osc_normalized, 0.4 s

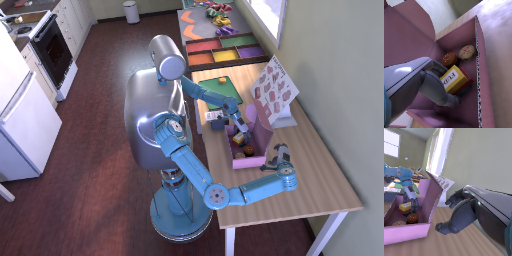R 507 -254 218, -12 61 -79, 61 67 42, 57, tips 15 11 124, 21 82 126, 4 83 125. L 437 40 42, 0 0 -100, -58 81 0, 62, tips 15 -8 124, 21 -85 126, 4 -85 125. Base. Camera 133 -968 1166, 2 72 -70, 99 -11 -9

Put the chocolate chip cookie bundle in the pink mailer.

[0.000, 0.000, 0.000, 0.000, 0.000, 0.000, -0.18, 0.000, 0.000, 0.000, 0.000, 0.000, 0.000, 0.000, 0.000, 0.000, 0.006, -0.004, 0.217, 0.000, 0.000, 0.000, -0.29, 0.000, 0.000, 0.000, 0.000, 0.000, 0.000, 0.000, 0.000, 0.000, 0.000, 0.000, 0.000]
